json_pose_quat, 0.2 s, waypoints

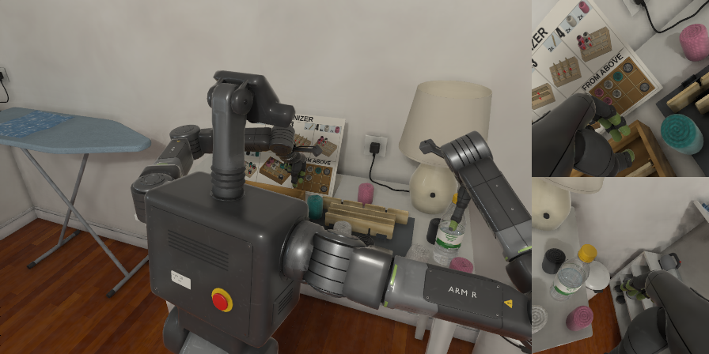R 410 -416 233, 0 0 -100, 86 -50 0, 96, tips 15 -12 123, 21 106 124, 4 106 125, -13 107 122, -28 104 102. L 543 100 126, 0 3 -100, -99 -13 0, 17, tips 15 -31 125, 23 -63 126, 7 -63 125, -10 -40 66, -21 -39 60. Camera -417 -391 738, 74 47 -48, 52 -85 -4
{"right": {"position": [0.410, -0.416, 0.233], "rotation": [0.002, -0.867, -0.498, 0.001], "gripper": 0.096, "thumb": [0.015, -0.012, 0.123], "index": [0.021, 0.106, 0.124], "middle": [0.004, 0.106, 0.125], "ring": [-0.013, 0.107, 0.122], "little": [-0.028, 0.104, 0.102]}, "left": {"position": [0.543, 0.100, 0.126], "rotation": [0.012, -0.752, 0.659, 0.011], "gripper": 0.017, "thumb": [0.015, -0.031, 0.125], "index": [0.023, -0.063, 0.126], "middle": [0.007, -0.063, 0.125], "ring": [-0.010, -0.040, 0.066], "little": [-0.021, -0.039, 0.060]}}

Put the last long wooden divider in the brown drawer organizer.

{"right": {"position": [0.410, -0.415, 0.232]}, "left": {"position": [0.556, 0.062, 0.127], "rotation": [0.005, -0.755, 0.656, 0.006], "thumb": [0.015, -0.030, 0.124], "middle": [0.007, -0.062, 0.125]}}
